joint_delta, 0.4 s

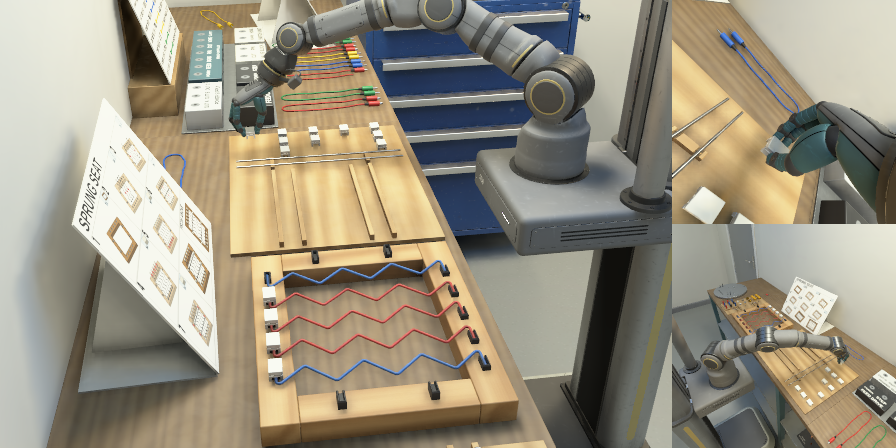R joints 43 58 25 57 0 36 -35, 625 -260 64, 0 0 -100, 100 0 0, 14, tips 13 27 104, 20 53 105, 6 54 105. Torso joints 575. Base. Camera 621 1302 743, -10 -86 -51, -99 12 -2

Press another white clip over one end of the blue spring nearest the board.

R427358487690465421644486t502519493i499492497m499491496 B500500500
